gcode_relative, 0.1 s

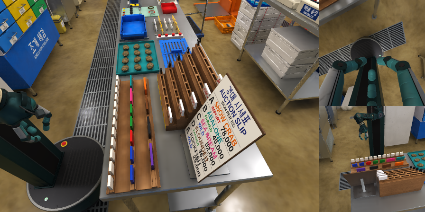R 247 -177 946, 0 -1 -100, -78 -63 0, 28, tips 0 -22 152, 19 11 153, -19 11 153. Base. Camera 633 -517 1411, 3 66 -75, 100 -8 -3

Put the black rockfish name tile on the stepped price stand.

G91 G1 X-0.7 Y0.4 Z0.8 A0.1 B0.0 C-0.3 S28.4
